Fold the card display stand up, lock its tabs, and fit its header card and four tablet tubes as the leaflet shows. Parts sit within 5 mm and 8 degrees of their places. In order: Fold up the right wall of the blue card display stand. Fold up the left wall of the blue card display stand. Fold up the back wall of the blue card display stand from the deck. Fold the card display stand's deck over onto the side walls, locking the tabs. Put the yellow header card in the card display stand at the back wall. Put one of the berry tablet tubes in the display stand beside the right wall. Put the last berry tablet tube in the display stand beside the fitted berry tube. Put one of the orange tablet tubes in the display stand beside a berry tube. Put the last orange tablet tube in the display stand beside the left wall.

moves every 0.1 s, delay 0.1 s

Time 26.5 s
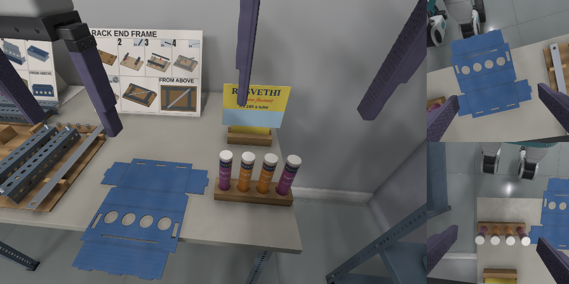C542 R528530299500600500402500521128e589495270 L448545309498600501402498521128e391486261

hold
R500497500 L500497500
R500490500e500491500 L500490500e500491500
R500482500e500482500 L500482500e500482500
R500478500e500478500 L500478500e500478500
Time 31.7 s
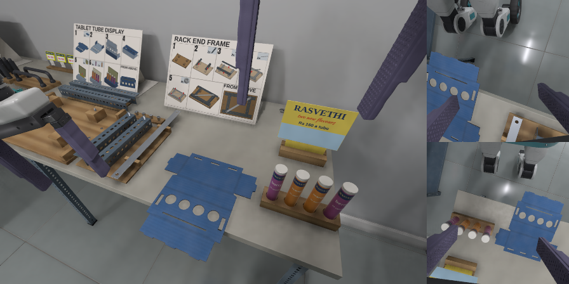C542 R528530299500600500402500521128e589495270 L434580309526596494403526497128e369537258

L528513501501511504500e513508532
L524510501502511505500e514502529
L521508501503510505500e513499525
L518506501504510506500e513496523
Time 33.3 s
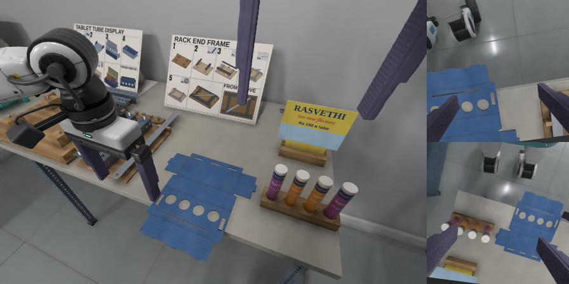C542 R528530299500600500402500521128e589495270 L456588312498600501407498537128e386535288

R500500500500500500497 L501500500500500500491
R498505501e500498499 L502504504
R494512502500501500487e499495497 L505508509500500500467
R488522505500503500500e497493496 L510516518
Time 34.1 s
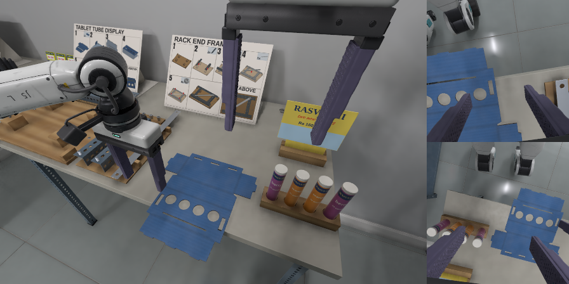C542 R520545302501600499403501526105e586495271 L461597322498600500407498537086e392538294

R479547508500505501491 L502503504
R481547507500504500500
R483548506501503500500
R486549505501503501500
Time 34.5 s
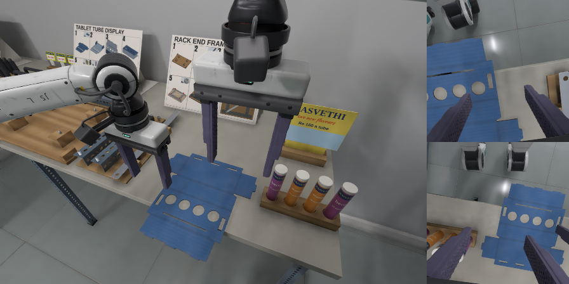C542 R511568306501600499406501533086e580505280 L462600325498600500407498537086e394539296

R488549504500503501500e491519511
R490548504
R491547503501501500500
R494538502
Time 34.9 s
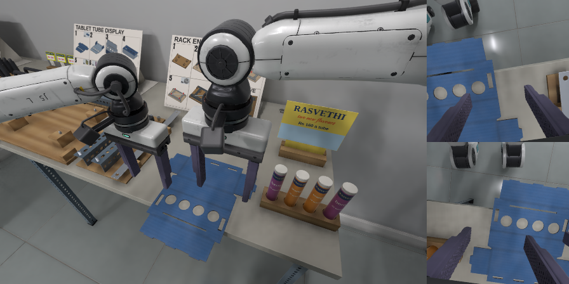C542 R505590308501600499407501536086e575515284 L462600325498600500407498537086e394539296

R497524500
R499512500
hold
hold
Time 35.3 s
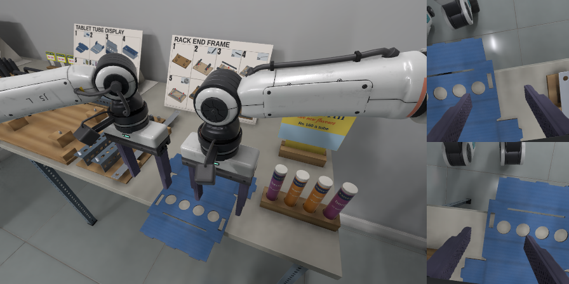C542 R504600308501600500407501537086e574518286 L462600325498600500407498537086e394539296

hold
hold
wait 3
R500507501 L500508500
R499517501 L499517501
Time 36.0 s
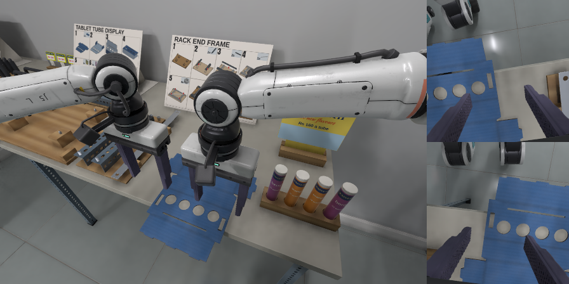C542 R504600308501600500407501537086e574518286 L462600325498600500407498537086e394539296

R497529502e494513504 L499528502
R496535502e494516504 L499535502
R497529502500500501500e494515504 L499530502501500500500
R498519502 L499520502
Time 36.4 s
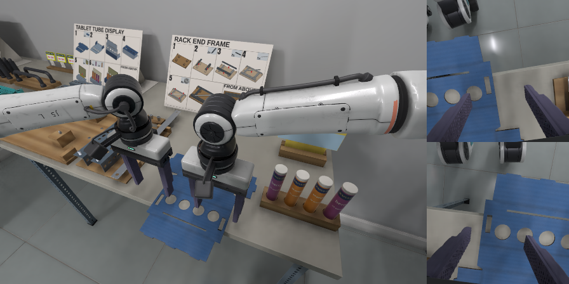C542 R503612309500600499407501537086e572525287 L462613326498600500407498537086e394544296

R499512501 L499513500
R501509500 L499509499500499500500
R502505500500498500500 L499505496500497500500
R504502499500496500500 L500503493500495500500
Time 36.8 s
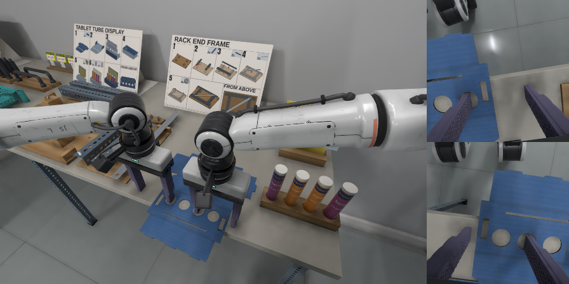C542 R503617309500600500407500537086e572527288 L461618326498600501407498537086e393545295

R507502500500492500500 L501503487500492500500
R511502500500488500500 L502503480499489500500
R511502500500486500500 L503503476499487500500
R511502500500485500500 L503503474499485500500
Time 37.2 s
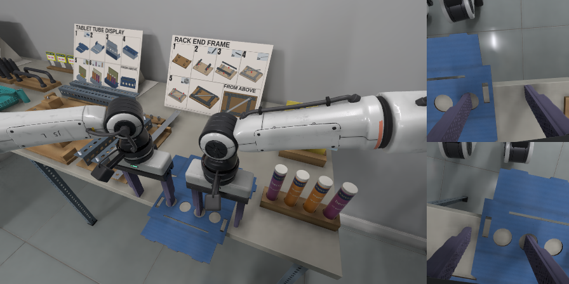C542 R505617309500600499403500526086e574528288 L462618322498600502403498525086e392546294

R509502499500485500500 L504502475499485500500
R509503501500487500500 L505502477499488500500
R507503502500491500500 L504502484499491501500
R505502502501494500500 L503501490498494501500
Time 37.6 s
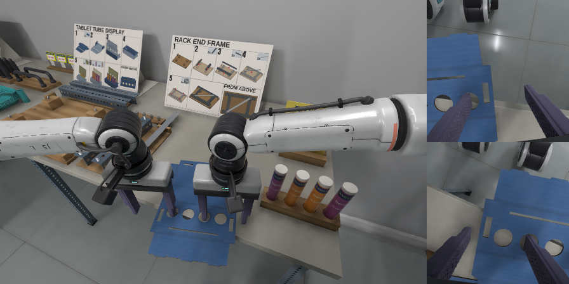C542 R509617308500600499400500505085e577528287 L464618312499600502400499505086e391546293

R504499502 L502498495
R503494503 L502493498
R500485503500499500500e501489498 L501484506
R499480507500499500506 L501480513500500500509
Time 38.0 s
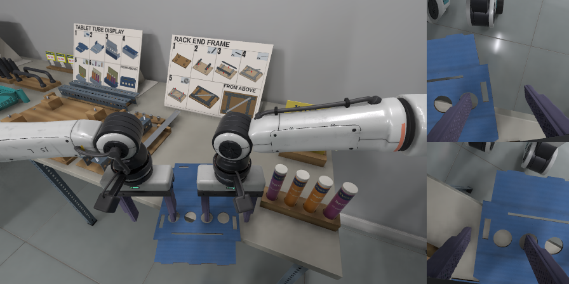C542 R510616308500600500400500500086e579527287 L465616309498600500400498499086e391546293

R501486521500500501500 L503488530500500499500
R504494537500500501512 L505498546500500499518
R506501543499500501500 L506503552500500499500e517499513
R507502542500500501506 L506504550e517497513
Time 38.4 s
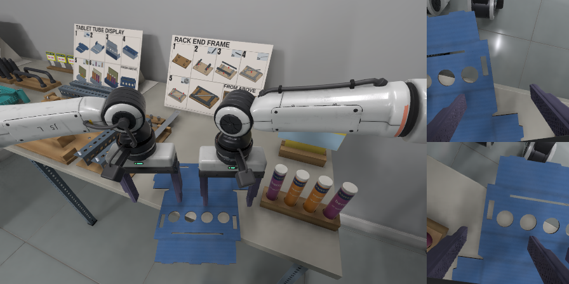C542 R511610318499600500400499499098e577526287 L466611321499600500400499499104e395545296

R511503539501500501500 L503502539501500499500e513500509
R515503535 L501501526e508502505
R514502525 L500501513e503500502
R509501515
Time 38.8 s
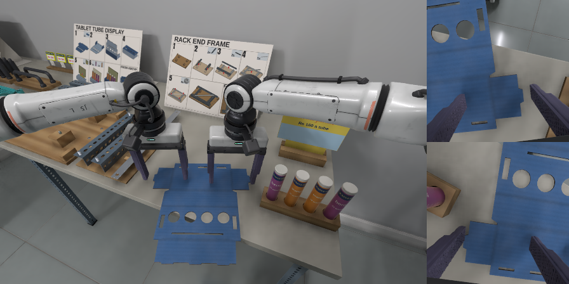C542 R515612335498600499400498499104e573531288 L467612338500600499400500499104e401545301

R504501507 L500500501
hold
hold
hold
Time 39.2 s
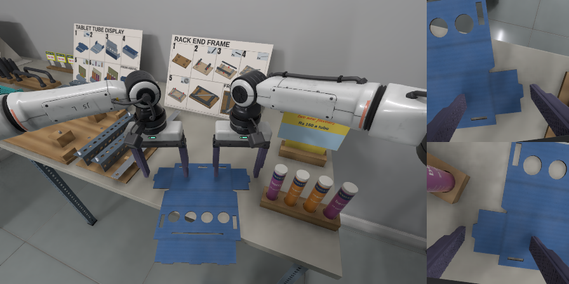C542 R518612339498600499400498499104e572532288 L467612339500600500400500499104e401544301

R501505501500501502500 L500506501500501501500
R500510501500501503500 L500511502500501503500
R500511501 L501512502
R500509500 L501511501500500501500
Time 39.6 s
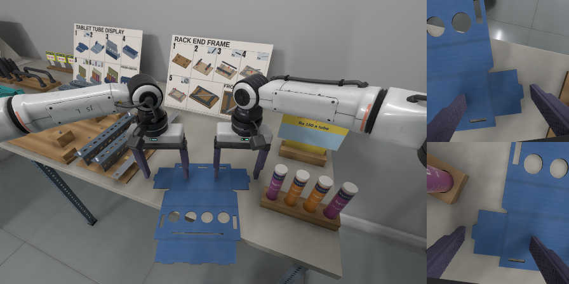C542 R518614339495600499400495500104e573533288 L467615340498600500400498500104e402545302

R500507500 L500509501
R499506501 L500510501
R495504502 L500510501500500501500
R491504502500500501500
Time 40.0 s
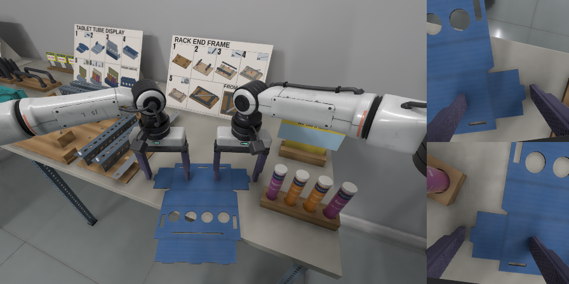C542 R518617340496600500400496500104e573535289 L468617341499600500400499500103e403546303

R488504501
R487503501 L499509500
R490501501
R491498500e499496500
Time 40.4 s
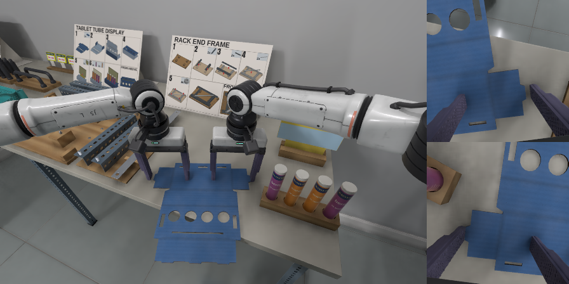C542 R516617340497600500400497501105e570536289 L468617341500600501400500500103e402546302

R491494500500499506500
R491490500500499509500
R491488500500499511500
R490487500500500511500
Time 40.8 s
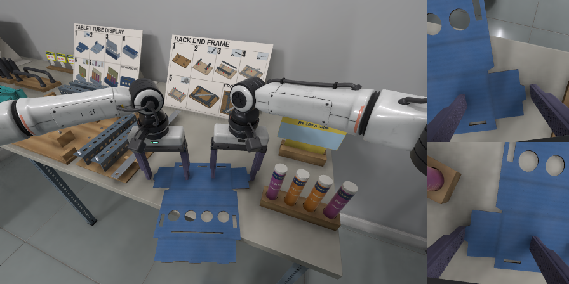C542 R515614340493600500400493501105e572534289 L467617341500600501400500500103e402546302

R489488500500500511500
R488489500500499510500
R484490500500499509500
R481490500500499508479
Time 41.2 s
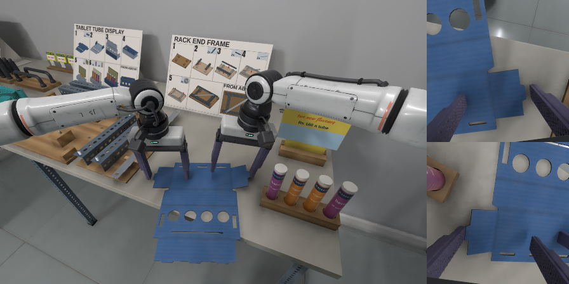C542 R514609340481598500402481501105e579533288 L467617341499600501400499500103e402546302

R479490499500499507500
R478492499500499507460
R479498499500499507460
R479505499500500507460
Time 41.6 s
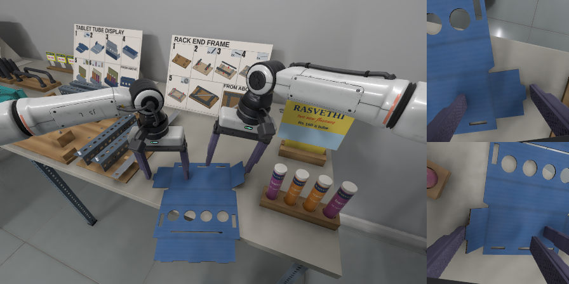C542 R511604341477597500403477501102e579532288 L467617341499600501400499500103e402546302

R480516499499499507463
R487524499499499506469
R494525500499500505500
R495518501 L501509499
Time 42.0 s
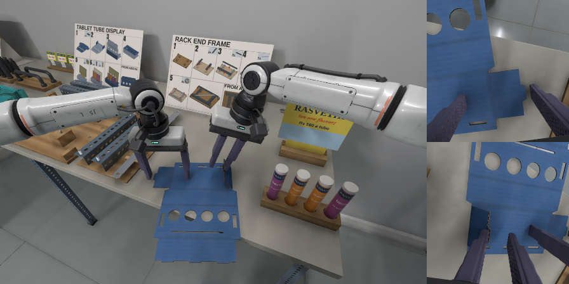C542 R505605340471596500404471500030e577535288 L468617341500600501400500500103e403546302

R495513501500500503500e502505499
R495512501500500503500
R495512501500500502500 L500509499
R497511501
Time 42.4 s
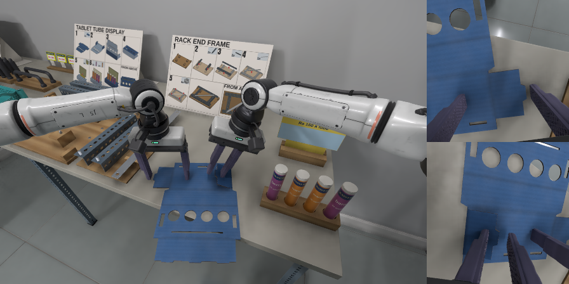C542 R502612340466594500406466501030e577540288 L468617341499600501400499500103e402546302

R498507501
hold
hold
hold
hold
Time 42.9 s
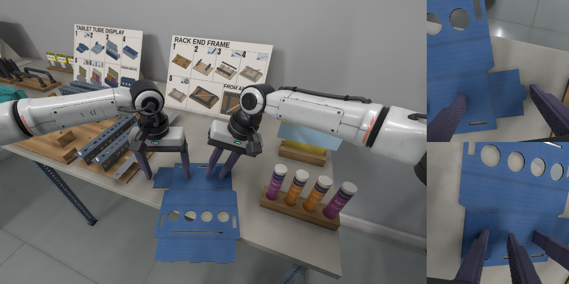C542 R502614340466594500406466501030e577540288 L467617341500600501400500500103e402546302

R501498502500500500500
R503492503500500498504
R507485503500500496500
R511483501500500494514
R514487500500500493500
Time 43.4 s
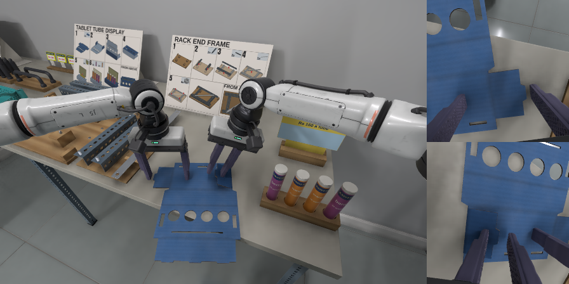C542 R503610341469595500405469501030e576537288 L468617341500600501400500500103e402546302

R515492501500500492512
R514498501499500491500
R514503501499500490504 L500508499
R514509501500500489500 L499503500
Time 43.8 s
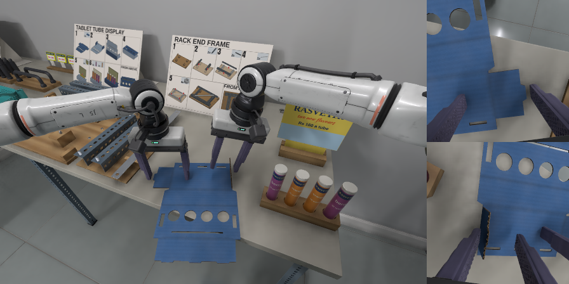C542 R510606340483599500401483501060e574532288 L467617341500600501400500500103e402546302

R515513501500500489500 L499497501
R513517499499500490500e487500502 L499495502500500500500
R509519498500500492500 L500496502500500496500
R505517499500500495500 L500503500500500496500
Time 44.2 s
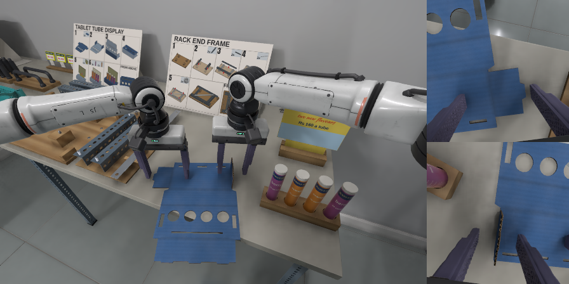C542 R515611340497600499400497501060e570532289 L467616341499600500400499500104e402546302

R502516500 L501508500500500498500
R501512501 L501507500
R500509500 L502504500
R500510500 L506504501
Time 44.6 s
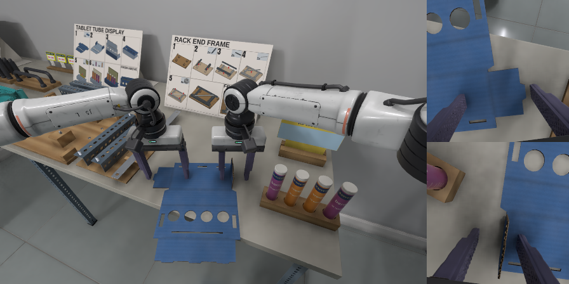C542 R517617341501600500400501501060e568534289 L467617342503600501400503500104e401547301

L511503501
L514503500
L511503500
L509500500
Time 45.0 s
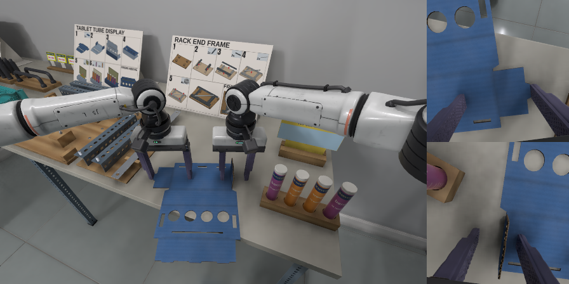C542 R517617341500600500400500501060e569535289 L469617342501600500400501500105e403547303

L509497500
R500510500500500499500 L509493500500500494500
L509489500500500491500
L509488500500500489500
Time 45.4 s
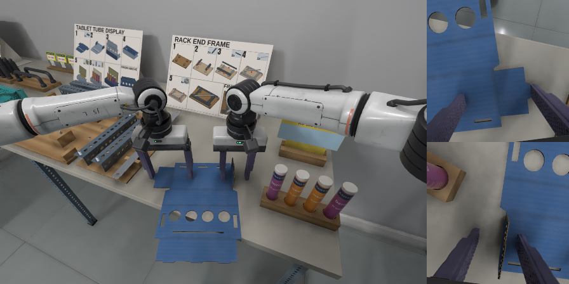C542 R517617341500600500400500500060e569535289 L470615342504600501400504500105e402546302

L509488501500501488500
L510488501499501489500
L511488501500500490500
L514489501500500491500
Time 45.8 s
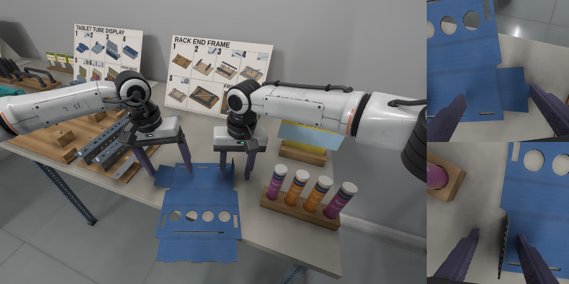C542 R517617341500600500400500500060e569535289 L471611342514599500401514500105e398546299

L517490500500501492479
L519490500500501493500
L521491499500501493460
L516497499499500494471
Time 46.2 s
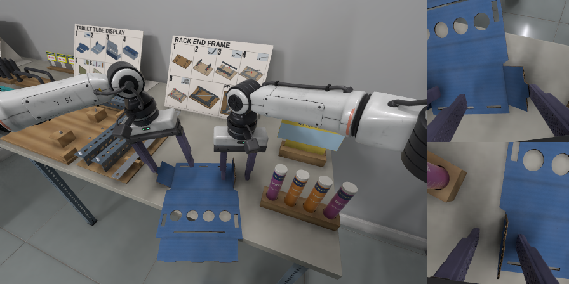C542 R517617341500600500400500500060e569535289 L474605342521598501402521500089e397545299

L509500500500500495474
L507506501500500496500
L508510501500500497488
L507513501500500498500
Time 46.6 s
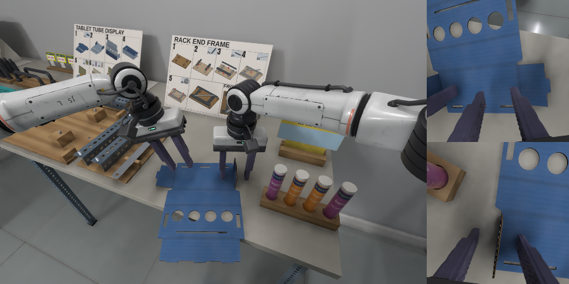C542 R517617341499600500400499500060e569535289 L480606341528596500404528500032e398547299

L506514501500500498500
L506513501500500497500
L506512501500500497500
L504511501
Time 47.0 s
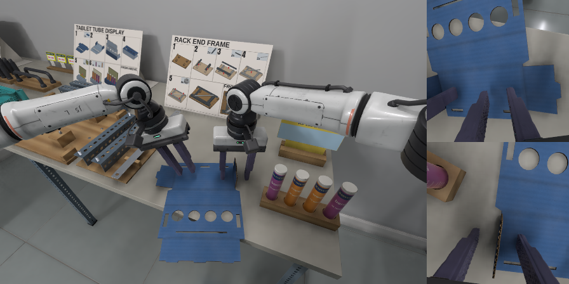C542 R517617341500600500400500500060e569535289 L483612341532595501405532500030e398550299

L502511501
L501507501
hold
hold
